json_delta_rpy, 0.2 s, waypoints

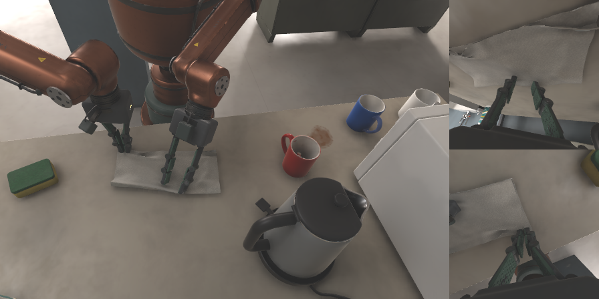R 237 -494 22, 0 0 -100, -85 -53 0, 6. L 423 -502 26, 4 -59 -81, 100 8 0, 40. Camera 675 -750 643, -27 53 -81, 84 54 8

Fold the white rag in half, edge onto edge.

{"right": {"position": {"x": -0.7, "y": -1.3, "z": -3.9}, "rotation": {"roll": 0.0, "pitch": 0.3, "yaw": -0.1}, "grip": 0.06}, "left": {"position": {"x": 0.2, "y": -0.5, "z": -4.4}, "rotation": {"roll": 0.4, "pitch": 0.0, "yaw": 0.0}}}
